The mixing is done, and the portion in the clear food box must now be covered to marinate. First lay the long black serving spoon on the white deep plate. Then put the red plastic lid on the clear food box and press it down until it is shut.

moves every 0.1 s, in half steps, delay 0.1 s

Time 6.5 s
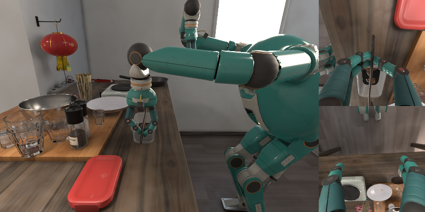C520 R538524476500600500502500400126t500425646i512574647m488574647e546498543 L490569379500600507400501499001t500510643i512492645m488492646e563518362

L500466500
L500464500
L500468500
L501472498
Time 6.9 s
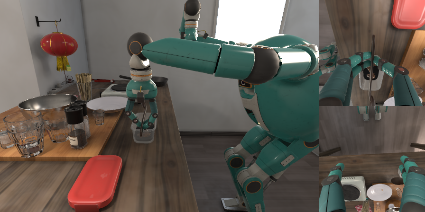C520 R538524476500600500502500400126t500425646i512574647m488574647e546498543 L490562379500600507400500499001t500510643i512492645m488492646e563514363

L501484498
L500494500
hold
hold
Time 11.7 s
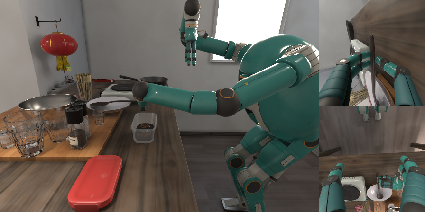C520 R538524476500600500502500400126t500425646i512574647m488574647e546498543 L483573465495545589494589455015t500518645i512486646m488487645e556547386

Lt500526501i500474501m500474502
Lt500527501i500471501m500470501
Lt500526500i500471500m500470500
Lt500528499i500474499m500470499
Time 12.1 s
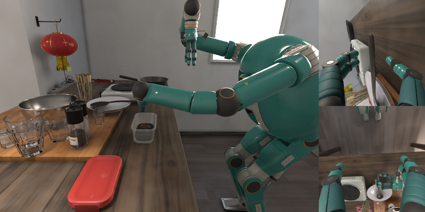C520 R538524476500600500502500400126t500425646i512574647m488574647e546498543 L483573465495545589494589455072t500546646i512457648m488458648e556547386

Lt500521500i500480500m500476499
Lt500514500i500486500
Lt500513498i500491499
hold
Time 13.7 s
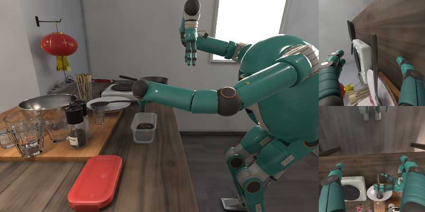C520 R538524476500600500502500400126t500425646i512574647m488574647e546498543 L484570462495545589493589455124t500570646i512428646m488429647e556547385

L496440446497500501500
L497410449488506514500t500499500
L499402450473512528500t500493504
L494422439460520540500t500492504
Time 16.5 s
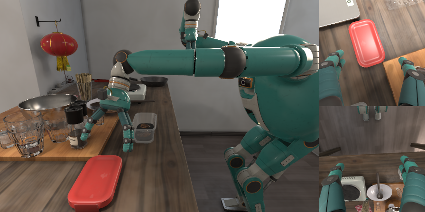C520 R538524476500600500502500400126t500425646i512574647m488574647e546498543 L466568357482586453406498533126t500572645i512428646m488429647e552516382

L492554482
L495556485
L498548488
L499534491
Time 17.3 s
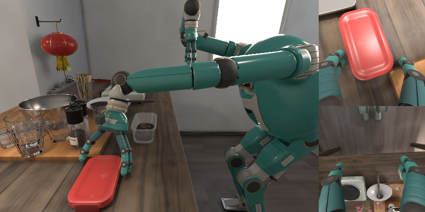C520 R538524476500600500502500400126t500425646i512574647m488574647e546498543 L465582353482587453406498533126t500572645i512428646m488429647e550524386

hold
hold
Lt500496500i500504500m500504500
L500502500t500495500i500505500m500505500
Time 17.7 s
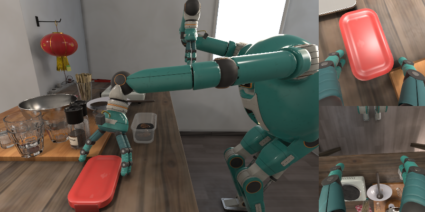C520 R538524476500600500502500400126t500425646i512574647m488574647e546498543 L465582353482587453406498533125t500572645i512429647m488430647e550524386

Lt500495500i500505500m500505500
Lt500497500i500505500m500504500
Lt500497500i500505500m500505500
L500500500i500505500m500504500
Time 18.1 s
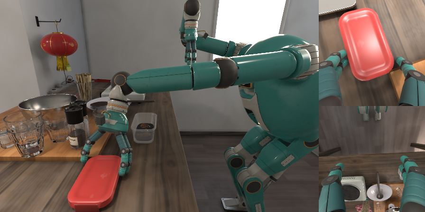C520 R538524476500600500502500400126t500425646i512574647m488574647e546498543 L465582353482587453406498533112t500566646i512437647m488436647e550524387

Lt500497500i500505500m500504500
Lt500497500i500505500m500504500
Lt500497500i500505500m500504500
Lt500497500i500505500m500504500
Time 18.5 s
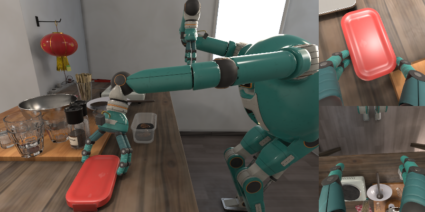C520 R538524476500600500502500400126t500425646i512574647m488574647e546498543 L465582353482587453406498533104t500563646i512442647m488441647e550524387

Lt500496500i500505500m500504500
Lt500501500i500500501m500504500
Li500499500m500505500
Lm500505500
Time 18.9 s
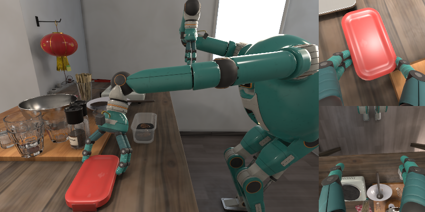C520 R538524476500600500502500400126t500425646i512574647m488574647e546498543 L465582353482587453406498533101t500562646i512443647m488446647e550524387

Lm500505500
Li500499500m500505500
Lm500505500
Lm500505500
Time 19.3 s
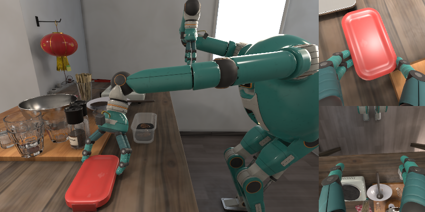C520 R538524476500600500502500400126t500425646i512574647m488574647e546498543 L465582353482587453406498533099t500563646i512442647m488452647e550524387

Lm500505500
Lt500493500i500502500m500502500
Lt500481501i500511501m500509500
Lt500471500i500519501m500518499
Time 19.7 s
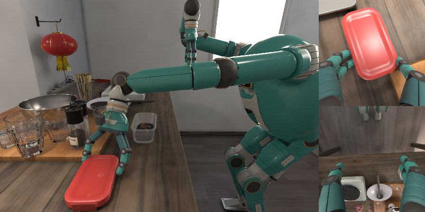C520 R538524476500600500502500400126t500425646i512574647m488574647e546498543 L465582353482587453406498533094t500560645i512444647m488453647e550524387

Lt500468499i500523500m500525497
hold
Lt500468498i500525499m500528496
hold
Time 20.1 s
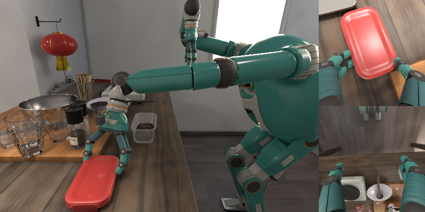C520 R538524476500600500502500400126t500425646i512574647m488574647e546498543 L465582353482587453406498533091t500558646i512445647m488454647e550524387

Li500524500
L502486501
L502466501
L503442503
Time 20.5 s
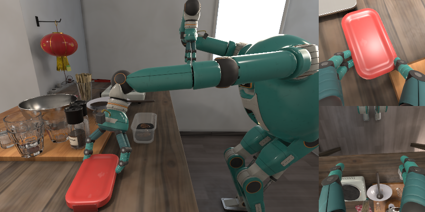C520 R538524476500600500502500400126t500425646i512574647m488574647e546498543 L465579353482586453406498533090t500558646i512446647m488454647e551522385

L503426510
L507414525
L515408547502500501500
L527424571503500503500
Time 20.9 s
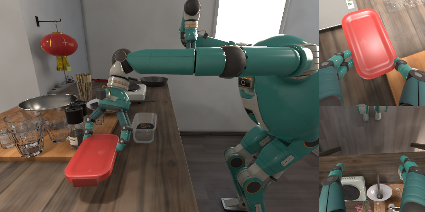C520 R538524476500600500502500400126t500425646i512574647m488574647e546498543 L467561359481587454406497533090t500558646i512446647m488454647e553512379

L538450587506502507500
L545476601506502507500
L548490610508502507500
L550500615508502507500
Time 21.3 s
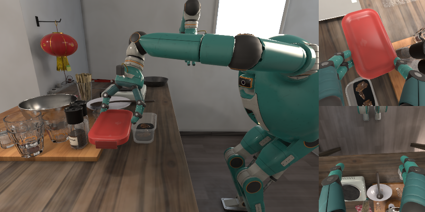C520 R538524476500600500502500400126t500425646i512574647m488574647e546498543 L475554377476587456406491534090t500558646i512446647m488454647e557508373

L552504610508502507500
L552506610508502507500
L551508607506502507500
L546514599505500504500
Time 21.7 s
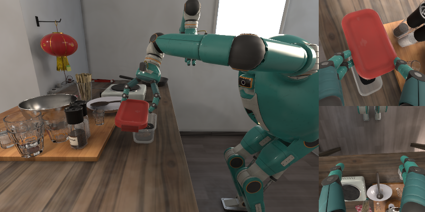C520 R538524476500600500502500400126t500425646i512574647m488574647e546498543 L487555403469587462408483535090t500557646i512446647m488454647e557509372

L535522583504500502500
L523532559
L512536533
L503526514
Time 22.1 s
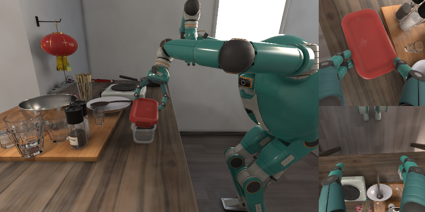C520 R538524476500600500502500400126t500425646i512574647m488574647e546498543 L493560416468587463408481535090t500557646i512446647m488454647e555511376

L500510504
hold
hold
hold
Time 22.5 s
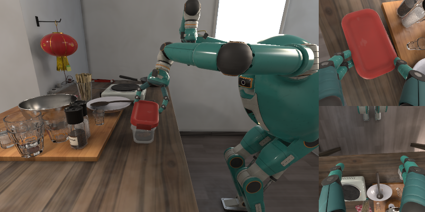C520 R538524476500600500502500400126t500425646i512574647m488574647e546498543 L493562417468587463408481535090t500557646i512446647m488454647e554513377

L500504500499500502500
L500510500496500500500
L500512500493500501500
L499510502
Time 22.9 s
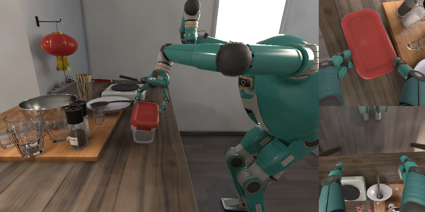C520 R538524476500600500502500400126t500425646i512574647m488574647e546498543 L493563417467586461408482536090t500557646i512446647m488454647e553513378

L501510503
L500510500
L500510500
L500510500
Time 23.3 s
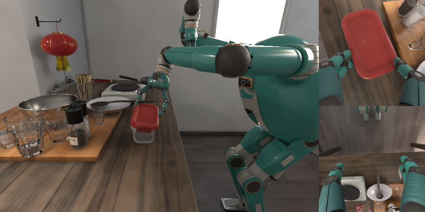C520 R538524476500600500502500400126t500425646i512574647m488574647e546498543 L493566417467586460408482536090t500557646i512446647m488454647e553514378

L499510502
L498506504
L500502506
L501500507498500499500
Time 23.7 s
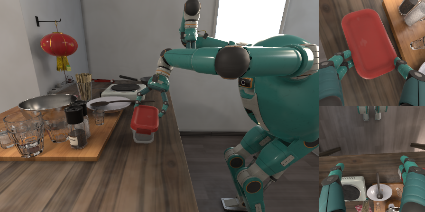C520 R538524476500600500502500400126t500425646i512574647m488574647e546498543 L493567418467586460408482536090t500557646i512446647m488454647e553515378

L500502506496500500500
L498506504493500501500
L500510504491500501500
L500510504489502500500
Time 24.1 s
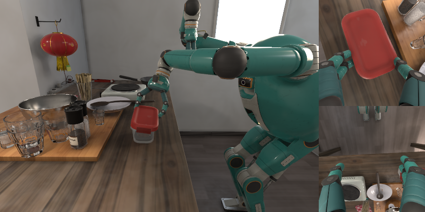C520 R538524476500600500502500400126t500425646i512574647m488574647e546498543 L493568419467584456408483537090t500557646i512446647m488454647e552516381

L497510503489500500500
L495510502492500499500
L493506501
L492500499498500499500
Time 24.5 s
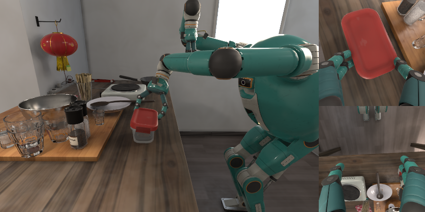C520 R538524476500600500502500400126t500425646i512574647m488574647e546498543 L492570419467581452409486538090t500557646i512446647m488454647e551517384

L491500501
L491502501500500496500
L491504501499500491500
L494504500501500487500
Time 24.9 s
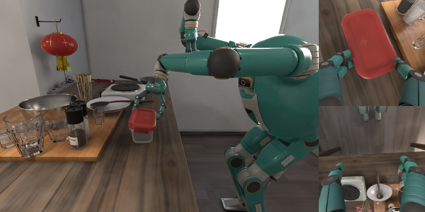C520 R538524476500600500502500400126t500425646i512574647m488574647e546498543 L490570419470582451408489538090t500557646i512446647m488454647e550517387

L496504498502502484500
L496504498500502485500
L497506501499500491500
L499510502
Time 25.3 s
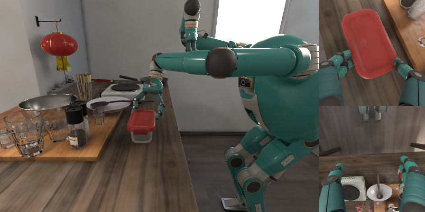C520 R538524476500600500502500400126t500425646i512574647m488574647e546498543 L489571419478585451408498538089t500557646i512446647m488455647e549517389

L502512501
L500514500
L500516500
L500518500
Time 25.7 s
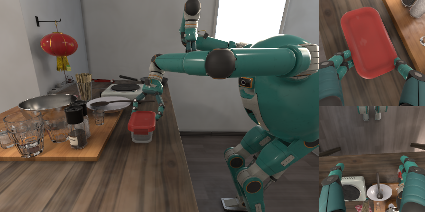C520 R538524476500600500502500400126t500425646i512574647m488574647e546498543 L489572419478585451407498538089t500557645i512446647m488455646e549518390

L500520500
L501520498
hold
hold
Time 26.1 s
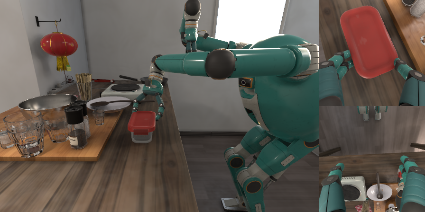C520 R538524476500600500502500400126t500425646i512574647m488574647e546498543 L490573420478584451407498538088t500556645i512447647m488455646e549518390

L499512497
L498506495
L498494495t500468496i500529497m500519497
L500490496
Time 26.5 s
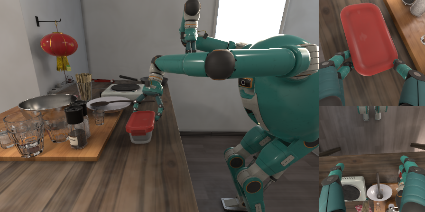C520 R538524476500600500502500400126t500425646i512574647m488574647e546498543 L489573419478585451408498538079t500552646i512448647m488464646e549518390

L500488500
L502488501
L502488501
L500490500
